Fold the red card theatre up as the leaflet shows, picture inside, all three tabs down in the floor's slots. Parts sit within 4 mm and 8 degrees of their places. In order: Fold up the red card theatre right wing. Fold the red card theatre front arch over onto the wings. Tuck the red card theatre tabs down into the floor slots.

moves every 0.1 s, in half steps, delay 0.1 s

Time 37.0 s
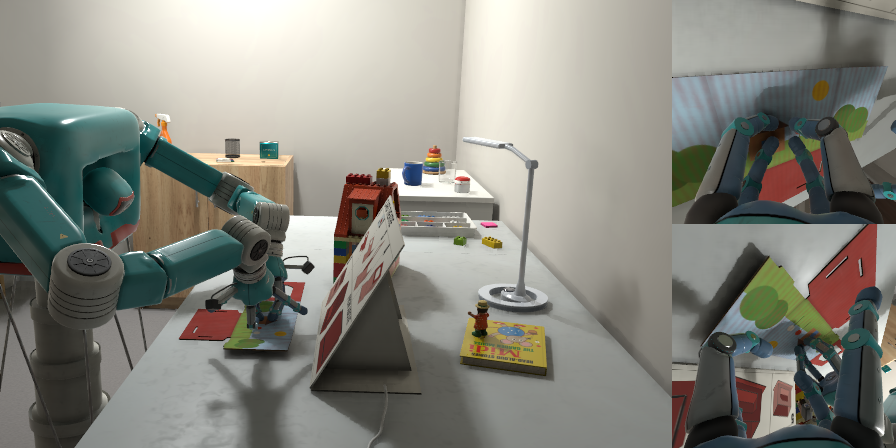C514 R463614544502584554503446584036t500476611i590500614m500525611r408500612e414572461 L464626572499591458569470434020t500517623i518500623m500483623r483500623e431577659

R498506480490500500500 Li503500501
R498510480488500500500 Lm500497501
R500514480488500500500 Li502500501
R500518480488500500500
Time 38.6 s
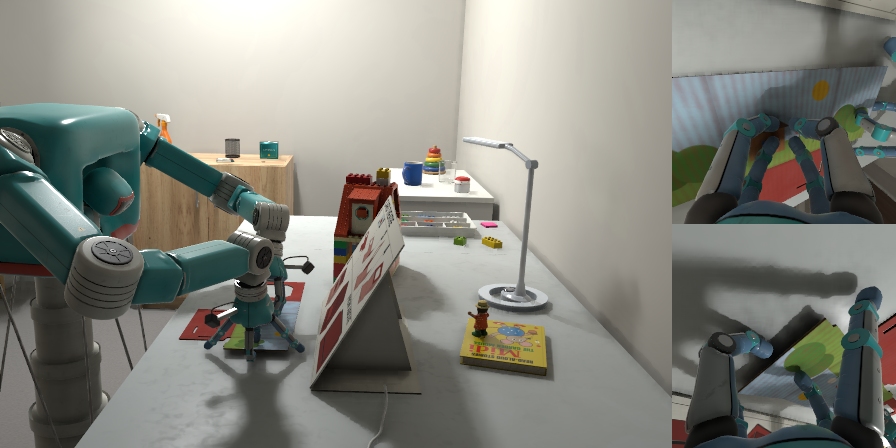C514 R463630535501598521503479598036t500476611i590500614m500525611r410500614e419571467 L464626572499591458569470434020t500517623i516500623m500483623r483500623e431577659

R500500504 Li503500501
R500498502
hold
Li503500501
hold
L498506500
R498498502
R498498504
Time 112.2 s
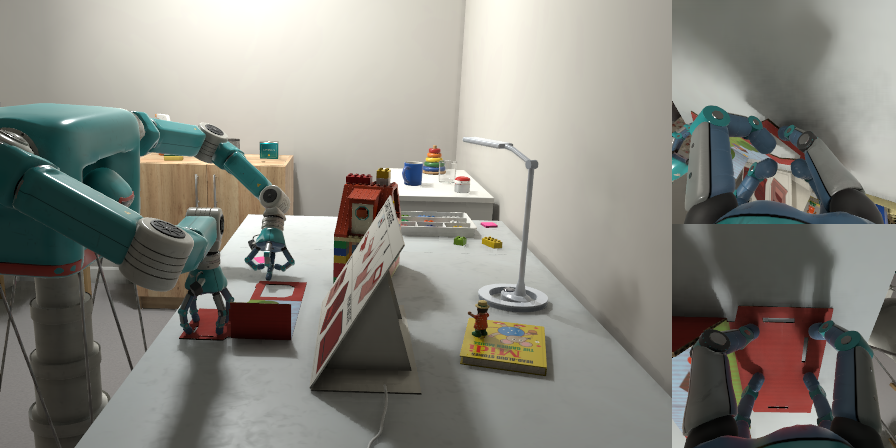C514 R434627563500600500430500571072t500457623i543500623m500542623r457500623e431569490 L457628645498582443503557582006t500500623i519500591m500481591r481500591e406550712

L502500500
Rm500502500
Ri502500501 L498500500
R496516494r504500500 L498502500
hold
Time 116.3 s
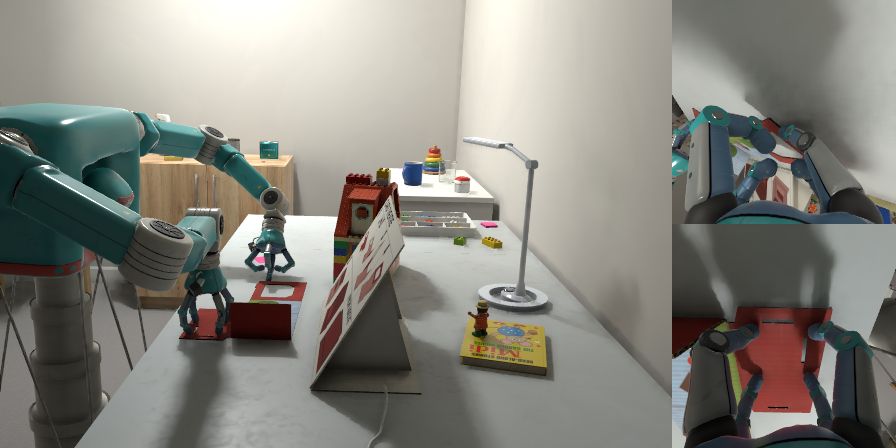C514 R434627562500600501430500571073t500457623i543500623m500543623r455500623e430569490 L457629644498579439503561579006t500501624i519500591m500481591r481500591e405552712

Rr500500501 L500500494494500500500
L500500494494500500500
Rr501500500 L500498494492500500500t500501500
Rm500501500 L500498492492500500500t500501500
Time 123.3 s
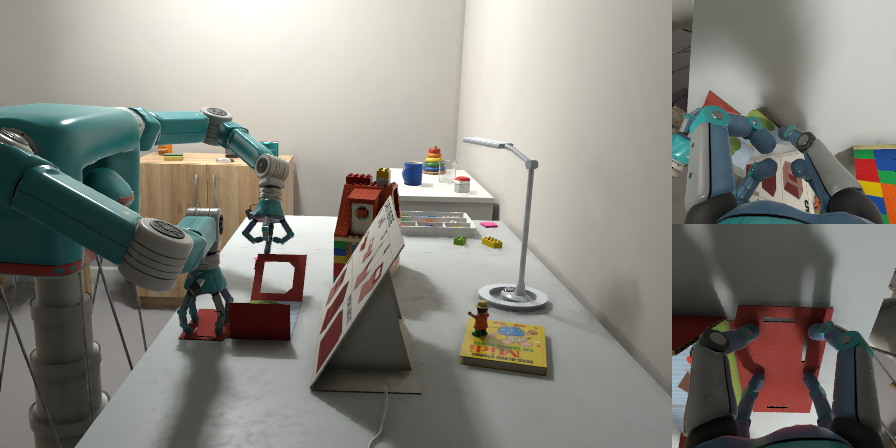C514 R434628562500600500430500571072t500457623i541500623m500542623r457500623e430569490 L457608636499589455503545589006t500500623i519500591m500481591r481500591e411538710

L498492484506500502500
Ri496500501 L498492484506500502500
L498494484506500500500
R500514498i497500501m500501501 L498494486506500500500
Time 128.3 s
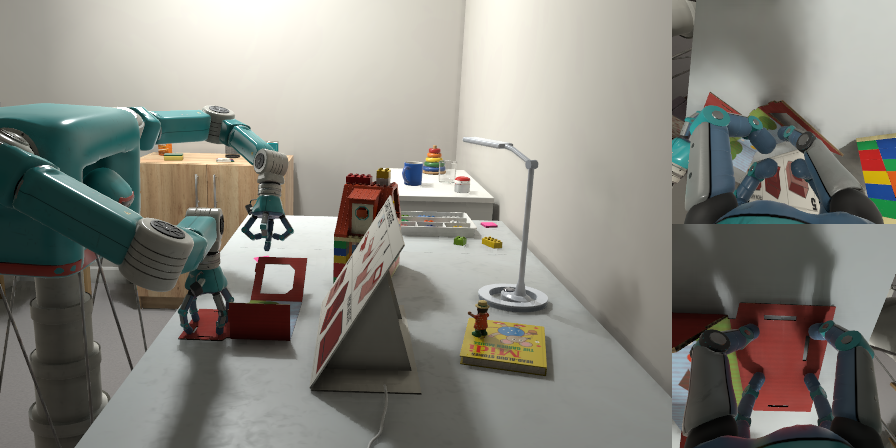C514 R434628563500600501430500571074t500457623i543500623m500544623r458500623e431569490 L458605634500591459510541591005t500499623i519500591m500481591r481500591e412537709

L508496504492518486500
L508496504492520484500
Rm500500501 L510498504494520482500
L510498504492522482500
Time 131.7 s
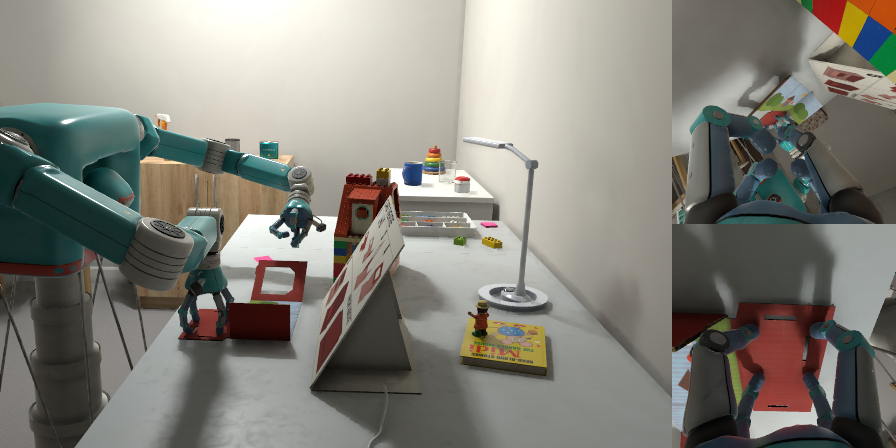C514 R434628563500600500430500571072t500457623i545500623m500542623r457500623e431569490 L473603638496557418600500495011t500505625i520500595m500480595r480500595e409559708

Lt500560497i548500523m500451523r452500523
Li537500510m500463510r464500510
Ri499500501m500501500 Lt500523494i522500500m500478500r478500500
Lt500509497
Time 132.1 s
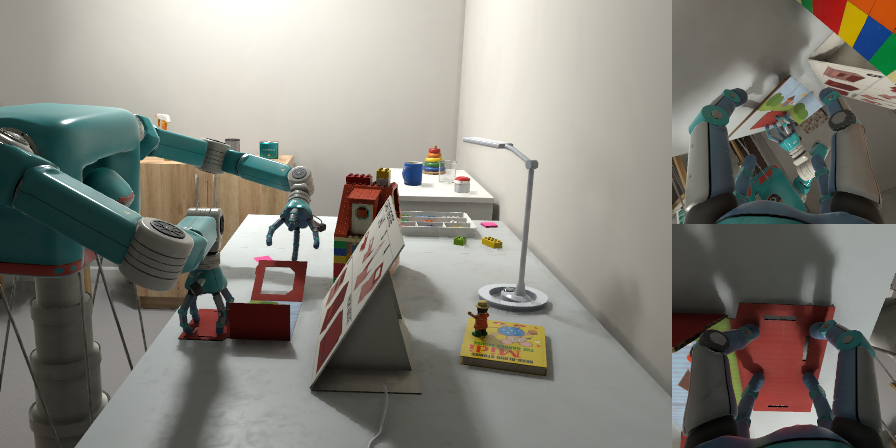C514 R434628563500600500430500571071t500457623i544500623m500541622r457500623e430569490 L473603638496557418600500495121t500567625i567500624m500433624r434500624e409559708

Rm500502501
L500498498
Ri498500501r505500500 L502496492498500500500
Ri498500502 L506496486496500500500
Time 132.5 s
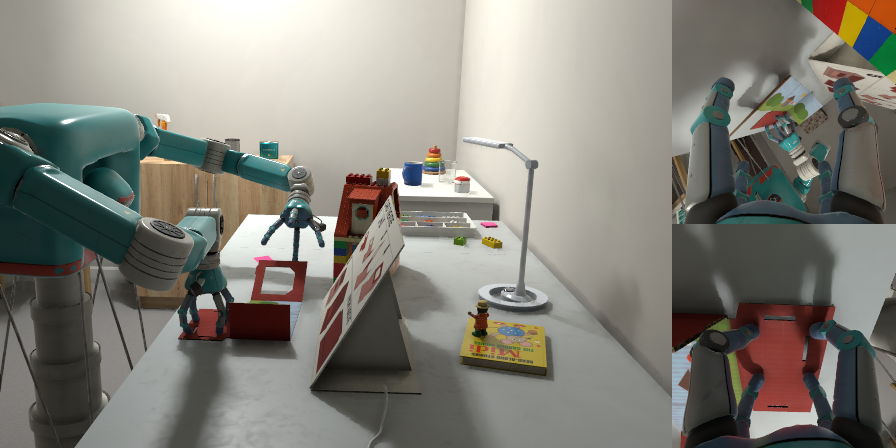C514 R434628563500600500430500571072t500457623i544500623m500542623r457500623e430569490 L473603638496557418600500495126t500573623i572500623m500427623r427500623e410559707

L504496478496500500500
Ri497500502 L499494472496500500500
L499496470496500500500
L502498474496500500500
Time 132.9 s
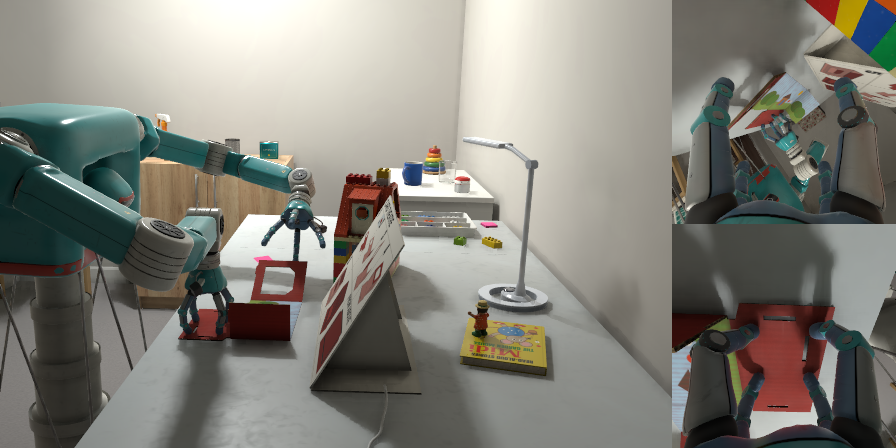C514 R434628562500600500430500571072t500457623i544500623m500542623r458500623e431569490 L474602633496554416600500495126t500573623i573500623m500427623r427500623e411561705

L500498480
Ri497500501 L498496484
L500490486
L500480484504500500500
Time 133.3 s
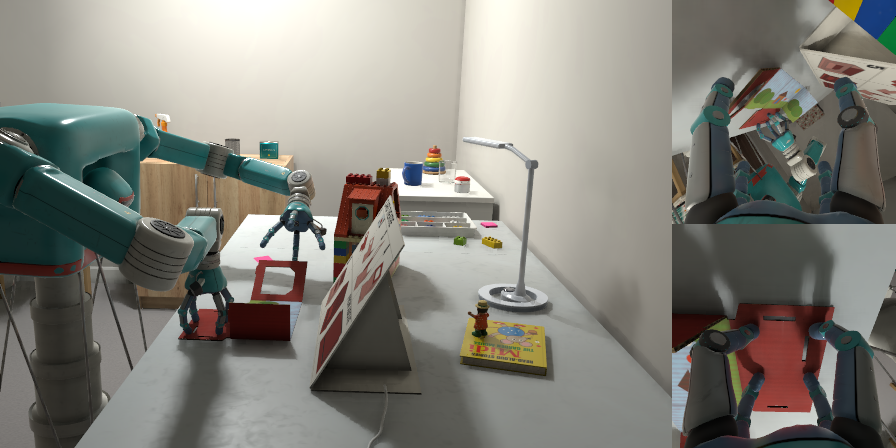C514 R434628562500600500430500571072t500457623i544500623m500542623r458500623e431569490 L474602628496553415600500495126t500573623i573500623m500427623r427500623e412561705

L500468480
Ri496500501m500501500 L498458478504500500500
L497454472506500500500
L497456468510500500500
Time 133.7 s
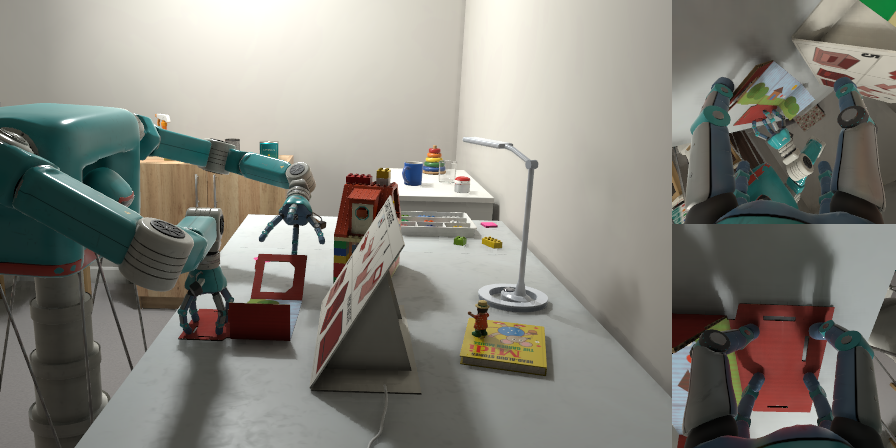C514 R434628562500600500430500571072t500457623i544500623m500542623r458500623e431569490 L473595624496556417600500495126t500573623i573500623m500427623r427500623e414556704

L497458462512500500500
Rr504500500 L497460458512500500500
Rr503500501 L499464454514500500500
Ri495500501 L499468454514500500500
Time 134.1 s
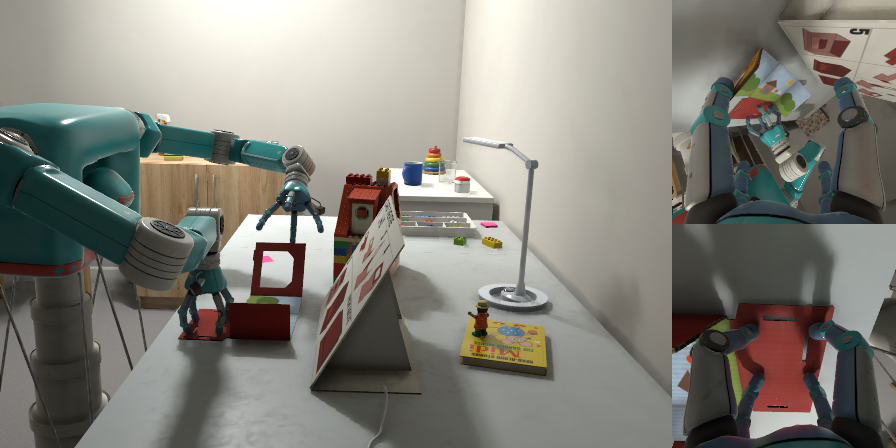C514 R434628562500600500430500571072t500457623i544500623m500543623r458500623e431569490 L473587616496563422600500495126t500573623i573500623m500427623r427500623e420549702

L499466450514500498500
L499468448514500498500
L499470444514500500500i499500500
L499474444512500500500
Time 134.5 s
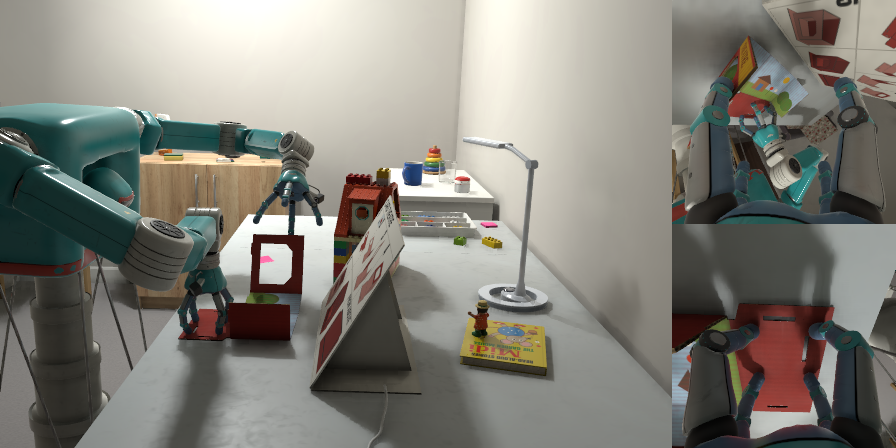C514 R434627562500600500430500571073t500457623i543500623m500543623r458500623e430569490 L473581606497570429600500495126t500573623i573500623m500427623r427500623e425544697

L497478450510500500500
L497482458510500500500
Rr503500500 L499486468508500500500
Ri494500500 L500490478506500500500i498500501
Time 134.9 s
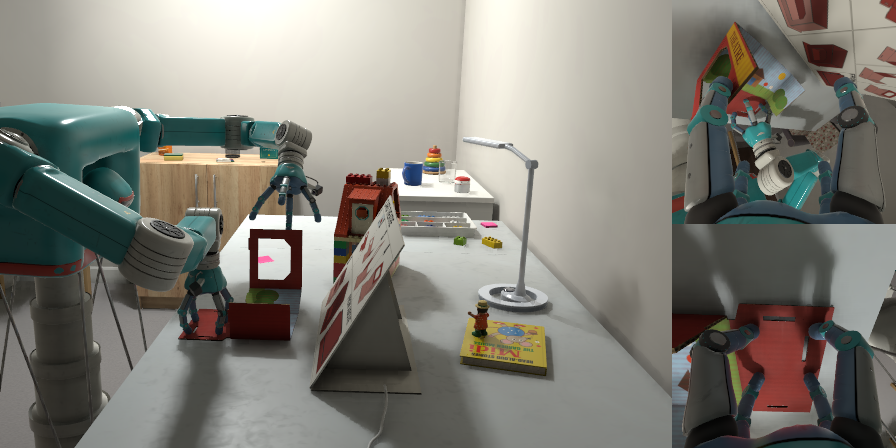C514 R434627562500600500430500571073t500457623i543500623m500543623r458500623e430569490 L472576595497577436600500495126t500573623i574500623m500427623r427500623e432538687

L500496490
Rm500499500 Li497500501
hold
Ri494500501
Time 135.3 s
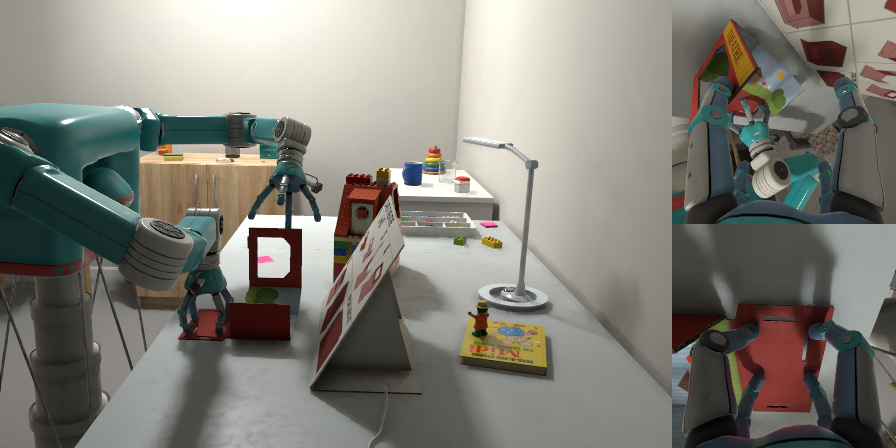C514 R434628562500600500430500571073t500457623i543500623m500543623r457500623e430569490 L472576593497578437600500495126t500573623i573500623m500427623r427500623e433538686

hold
hold
L500494488
L498490476504500500500
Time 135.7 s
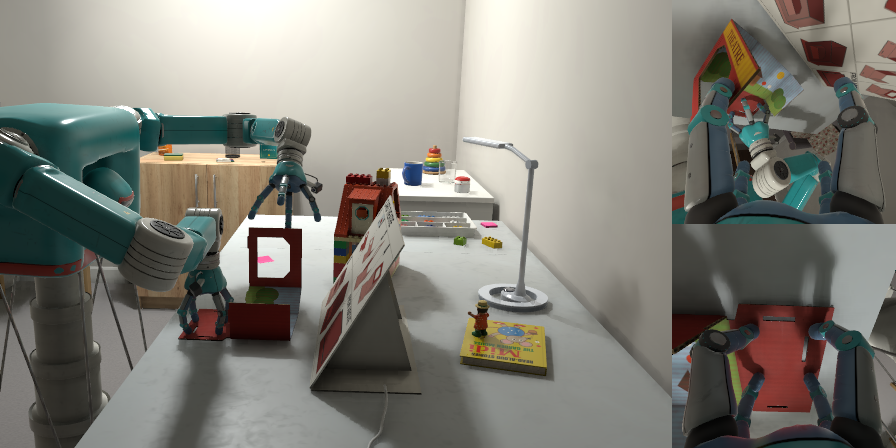C514 R434628562500600500430500571073t500457623i543500623m500543623r457500623e430569490 L472576592497578437600500495126t500573623i572500623m500427623r427500623e434538685

L497490464508500498500
L499490456508498496500
Ri493500501 L499492450510498496500
L499492448512498496500i499500501
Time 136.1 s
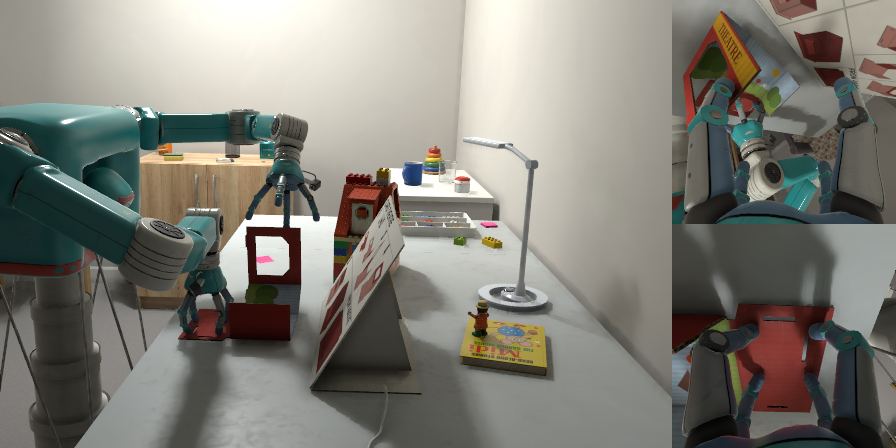C514 R434628562500600500430500571073t500457623i543500623m500543623r457500623e430569490 L471574583499582442600498496126t500573623i572500623m500427623r427500623e438534677

Rm500499501 L497498444514496496500
L495502442514496496500
L495508442514498496500
L497510442514498496500
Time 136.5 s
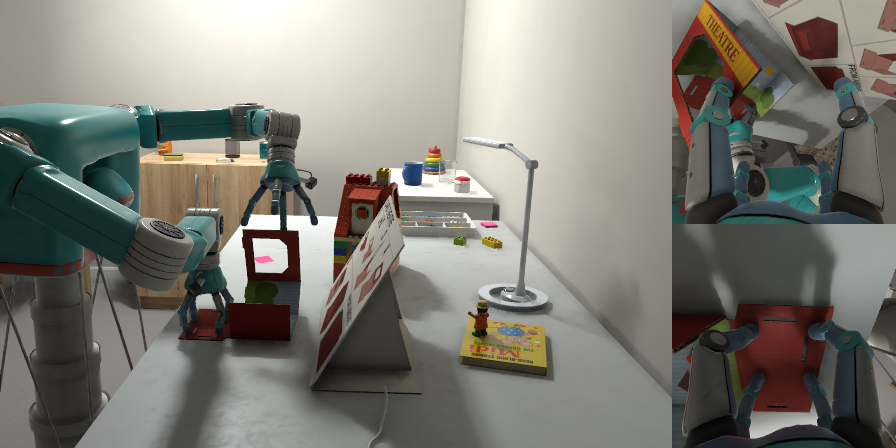C514 R434628562500600500430500571073t500457623i543500623m500543623r457500623e430569490 L471575571503587451600495497126t500573623i573500623m500427623r427500623e442530664

L497512442514498496500
L497514442512498494500i499500500
Rm500499500 L497518444512498494500
L497524446514498496500
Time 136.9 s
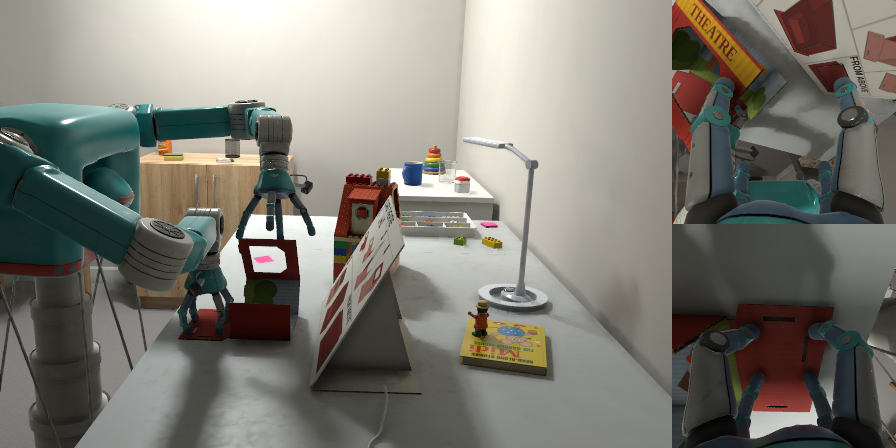C514 R434628562500600500430499571073t500457623i543500623m500543623r457500623e430569490 L470579559507592460600491498126t500573623i572500623m500427623r427500623e444528648

L497526448514498496500
L497526450512498494500
L497530454512498494500
Ri493500500 L497534456514498496500
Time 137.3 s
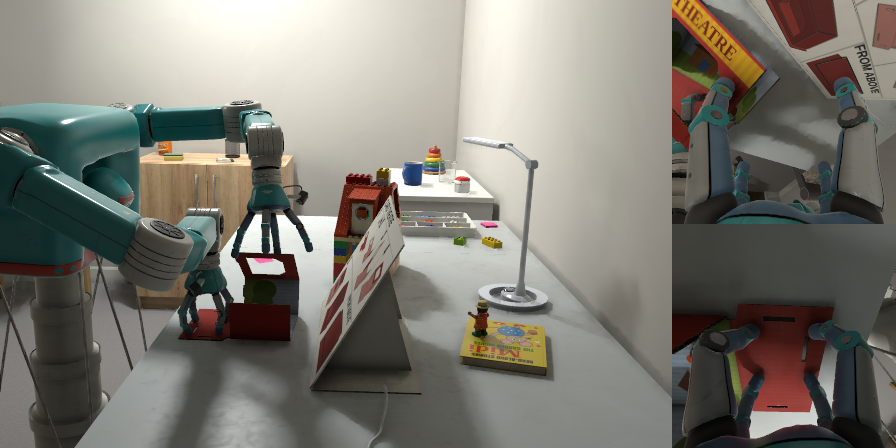C514 R434628562500600500430500571073t500457623i543500623m500543623r457500623e430569490 L469585548511595470599488498126t500573623i572500623m500427623r427500623e443528633

L499536460512500498500
L499534464508500498500
L499530472506500498500
Ri492500500 L500526480504500500500
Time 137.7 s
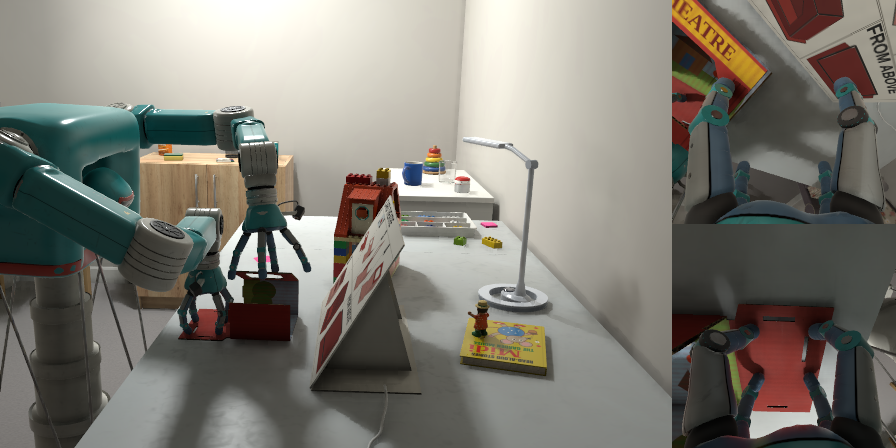C514 R434628562500600501430500571073t500457623i543500623m500543623r457500623e430569490 L469593540513597478599486498126t500573623i572500623m500427623r427500623e440532620

L500520486502500500500
L500514492
L500508496i501500500
Rm500498500
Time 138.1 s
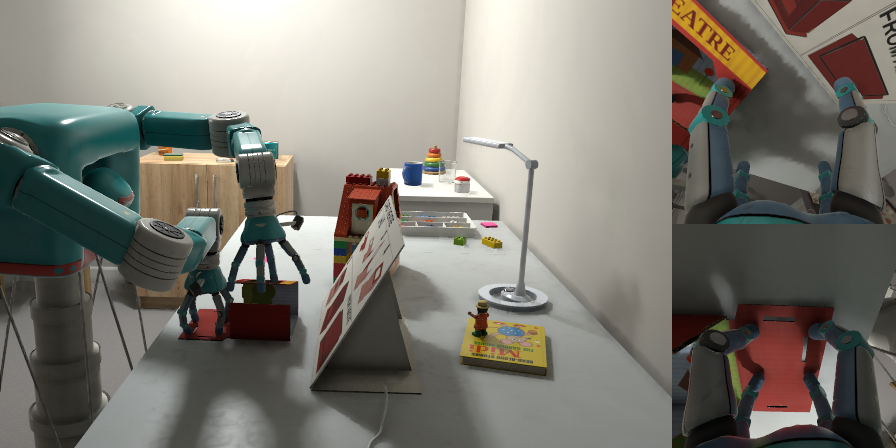C514 R434628562500600501430499571073t500457623i543500623m500543623r457500623e430569490 L469596538513597479599487497126t500573623i572500623m500427623r427500623e439534617

hold
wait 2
Ri492500501
Le500510504
Le502522502
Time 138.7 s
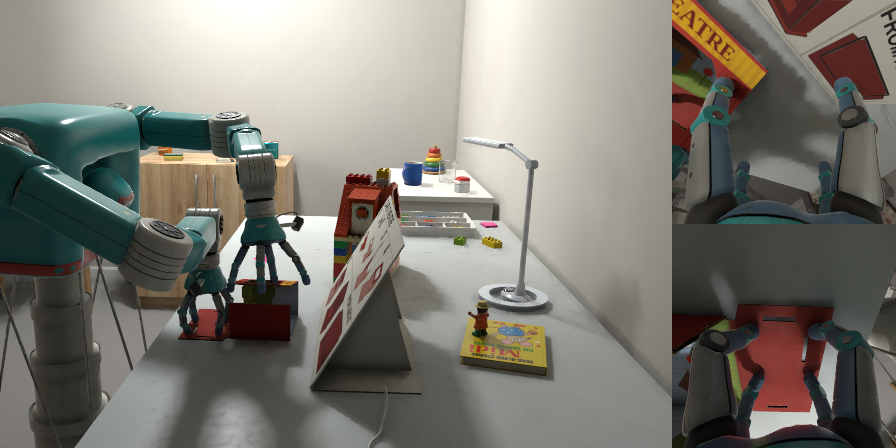C514 R434628562500600501430500571072t500457623i543500623m500543623r457500623e430569490 L469596538513597479599486497126t500573623i573500623m500427623r427500623e439535618

Le500524502
L500504498502500500500
Rm500499500 L500508496
L498516494504500500500
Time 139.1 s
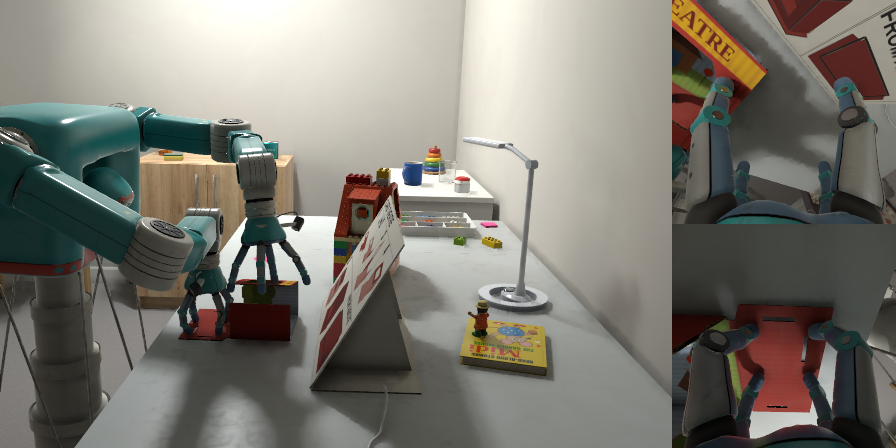C514 R434628562500600500430500571072t500457623i543500623m500542623r457500623e430568490 L469597538513597479599486497126t500573623i573500623m500427623r427500623e438538617

L500516496504500500500
L500518496504500500500
Ri492500500 L500518496504500500500
L500518498504500500500
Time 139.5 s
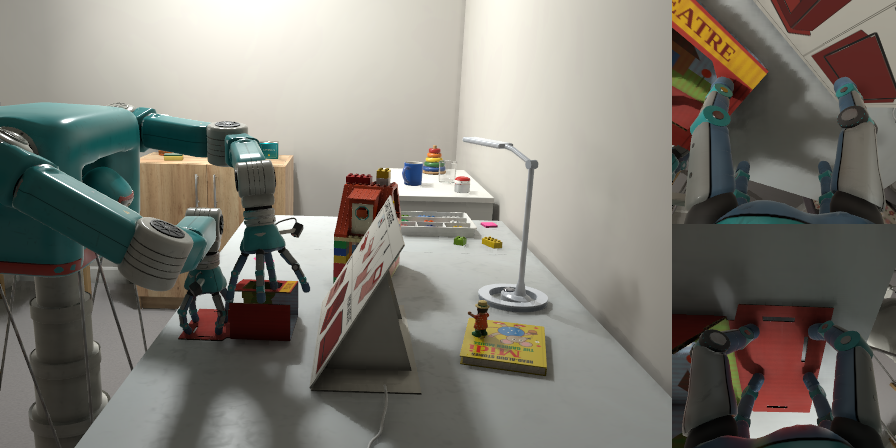C514 R434628562500600500430500571072t500457623i543500623m500542623r457500623e430568490 L469601537513598482599486497126t500573623i573500623m500427623r427500623e437540613

Rm500501500 L498516498504500500500i499500500
Rr504500500 L500512498i499500499
L500506496502500500500
L500502498
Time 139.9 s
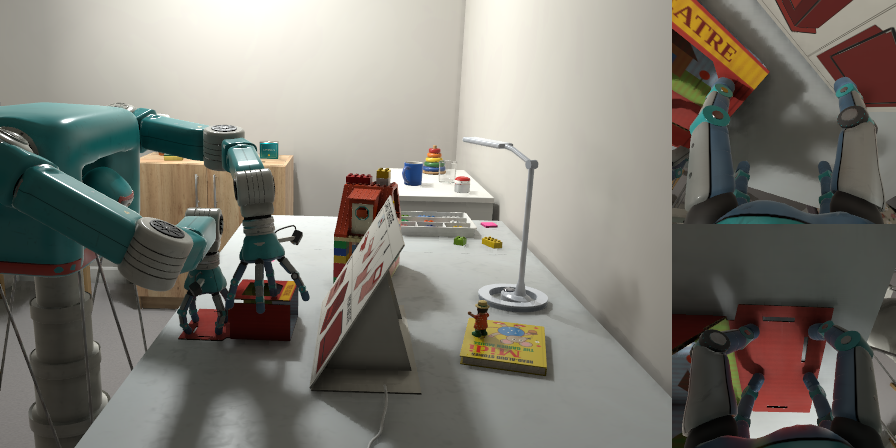C514 R434628562500600500430500571072t500457623i543500623m500542623r457500623e430568490 L469604537513598485599486497126t500573623i572500623m500427623r427500623e436541611

L500500498
Li501500500
Rr505500500
hold
Li500500501
Rr505500501
hold
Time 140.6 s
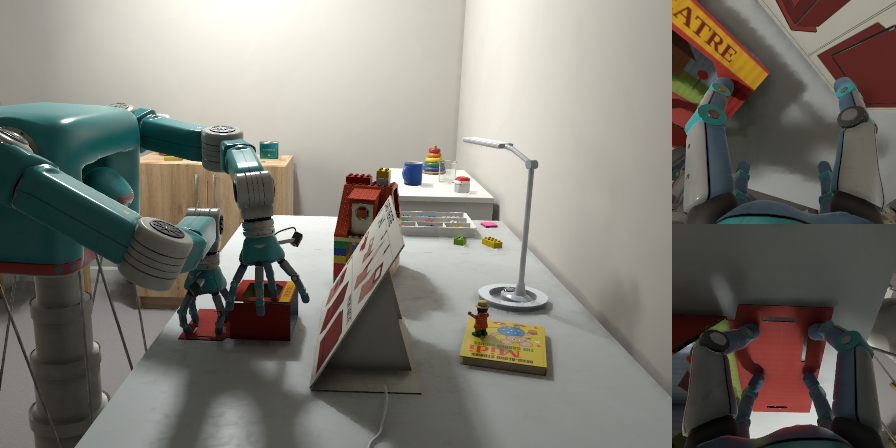C514 R434628562500600500430500571072t500457623i543500623m500542623r457500623e430568490 L469605536513598485599486496126t500573623i573500623m500427623r427500623e435541611

Rm500502501
hold
R500500500500500500500
R500502498m500501500r505500500
R500500498i498500500
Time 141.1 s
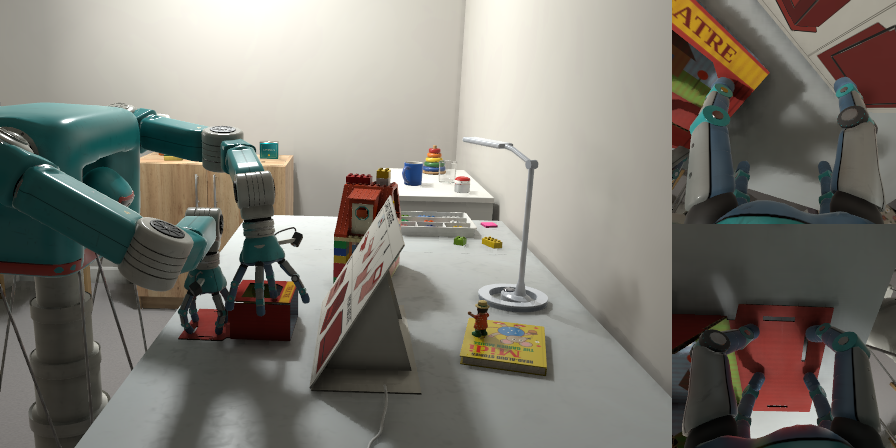C514 R434627562500600501430499571073t500457623i537500623m500543624r459500624e430568490 L469605536513598486599487497126t500573623i573500623m500427623r427500623e435541611

R498494496i504500500
R496486498500502498500i505500500 L500498500
R494482498502506496500i505500500r498500500
R490482498502510494500r496500500
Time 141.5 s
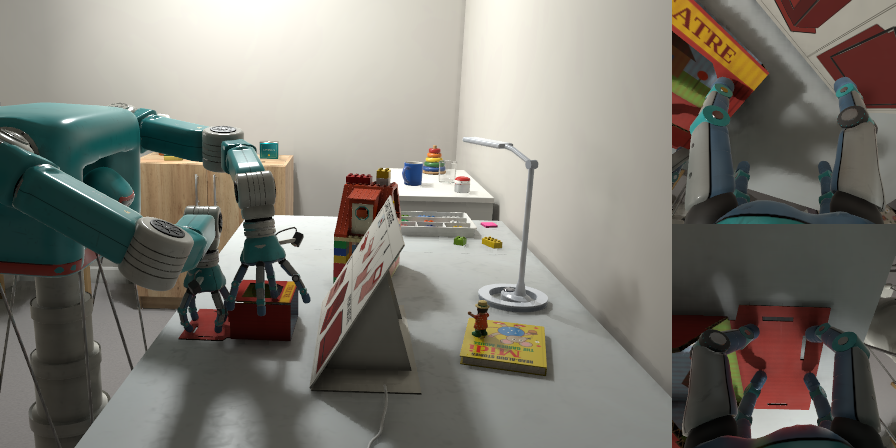C514 R433625562501600501431500573073t500457623i540500623m500543623r461500623e430568489 L469605537513598485599487496126t500573623i573500623m500427623r427500623e435541611

R488482498502512492500i502500500
R488480498502514490500
R488478496504516490500i501500500
R488476494504518490500
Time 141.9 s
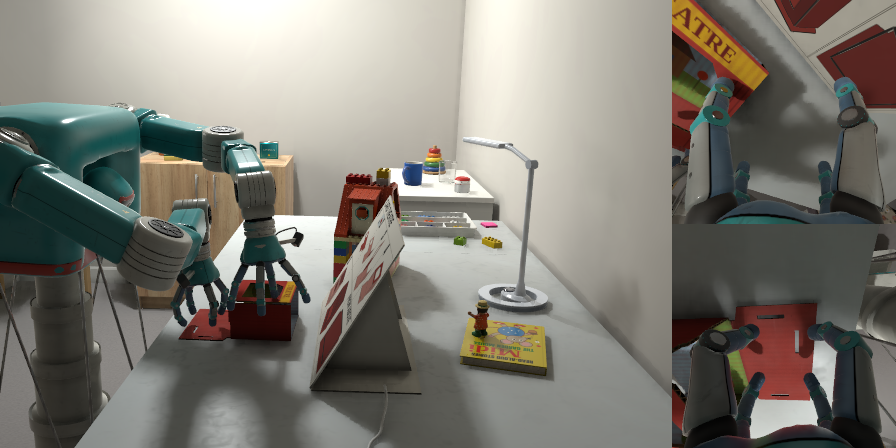C514 R431622561508600503440503580073t500457623i542500623m500543623r458500623e430568488 L469605536513598485599487496126t500573623i573500623m500427623r427500623e435541611

R492476490504520488500
R494474490504522486500
R494472488504522486500
R496474486504522486500
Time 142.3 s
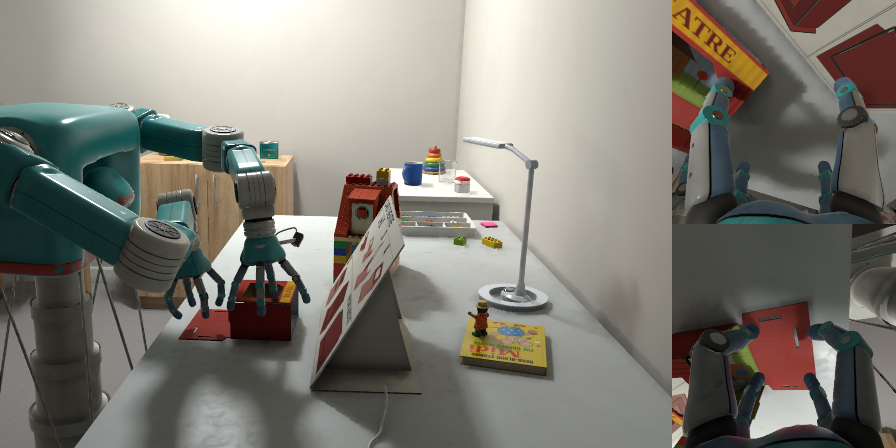C514 R430616559519598503454506588073t500457623i542500623m500543623r458500623e430568486 L469605536513598485599487496126t500573623i573500623m500427623r427500623e435541611

R500476486504522486500
R504478486506522486500e488518492
R508480486506522486500e474546494
R512482486504522486500e468558501
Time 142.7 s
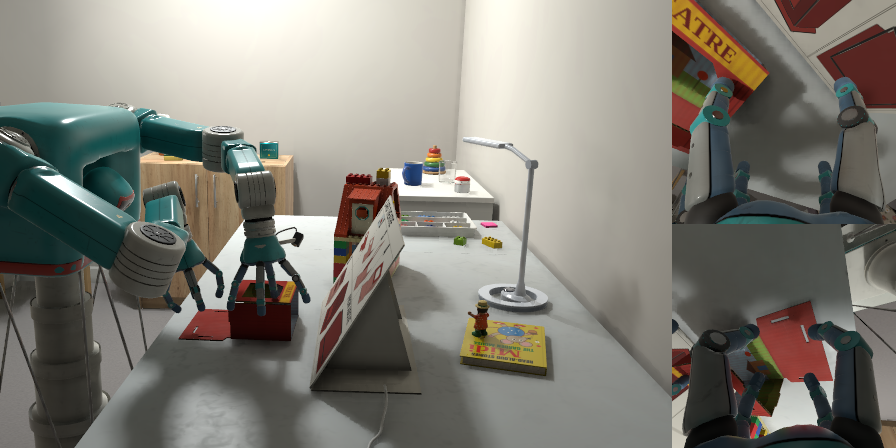C514 R432612556530595503470507595073t500457623i542500623m500543623r458500623e427572484 L469605536513598485599487496126t500573623i573500623m500427623r427500623e435541611

R514486488504522486500e468554505
R516490492504522486500m500499500e472544507
R518492492504520488500e476536506 Li500500499
R518496492502514490500e484524502
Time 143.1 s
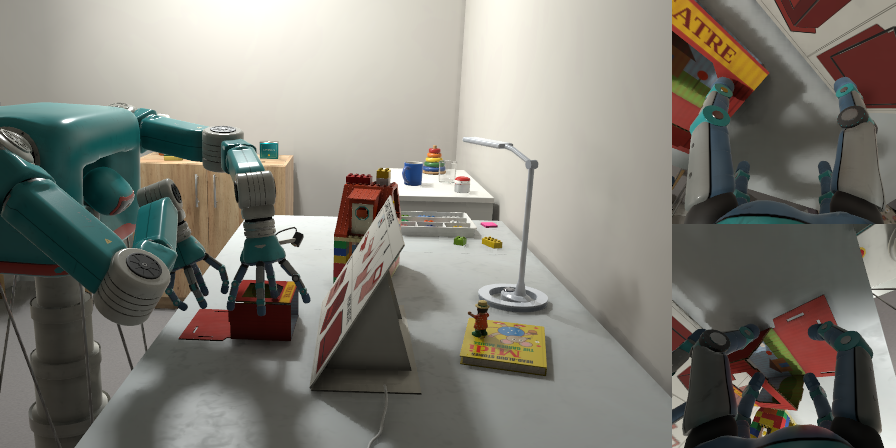C514 R435609554539592500486506599073t500457623i542500623m500543623r458500623e421582485 L469605536513598485599486496126t500573623i573500623m500427623r427500623e435541611

R518498496500508494500e494508498
R518498498e500498496
R516498500
R512500500
